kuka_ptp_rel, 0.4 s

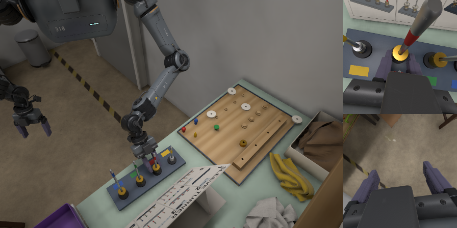R joints 56 72 -93 134 -62 -45 151, 302 -300 831, 25 -4 -97, -18 -98 0, 94. L joints 29 28 -56 90 -5 -75 82, 578 182 796, 58 25 -78, 39 -92 0, 33. Torso joints 434. Base. Camera 996 168 1632, -62 14 -77, 25 97 -2

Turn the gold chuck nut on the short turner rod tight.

R: PTP_REL {A1 -0.18, A2 -0.11, A3 -0.14, A4 0.19, A5 0.02, A6 -0.26, A7 0.23}
L: PTP_REL {A1 -0.47, A2 0.32, A3 3.11, A4 -1.88, A5 -1.53, A6 2.28, A7 -1.49}
L: GRIP(31.8)
SET_base({forward 0.0, left 0.0, turn_left 0.01})
